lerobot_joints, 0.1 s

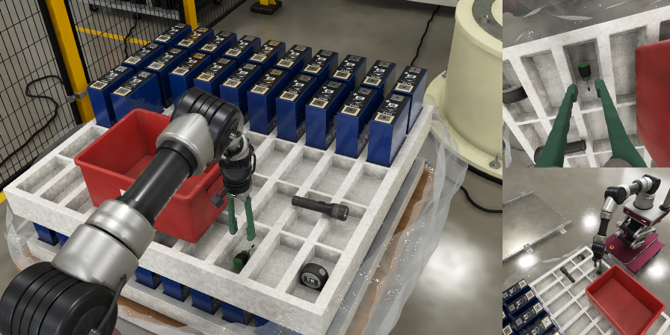R joints 1 74 18 72 -29 38 27, 647 90 487, -1 0 -100, 1 100 0, 36. Torso joints 7. Camera -238 -504 1558, 66 41 -63, 48 -87 -6
{"j1.pos": 1.5, "j2.pos": 73.7, "j3.pos": 17.8, "j4.pos": 72.1, "j5.pos": -28.7, "j6.pos": 38.1, "j7.pos": 27.4, "grip.pos": 38, "t1.pos": 6.9}

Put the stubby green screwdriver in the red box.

{"j1.pos": 1.3, "j2.pos": 75.8, "j3.pos": 17.3, "j4.pos": 71.1, "j5.pos": -29.1, "j6.pos": 36.4, "j7.pos": 27.5, "grip.pos": 38, "t1.pos": 7.8}
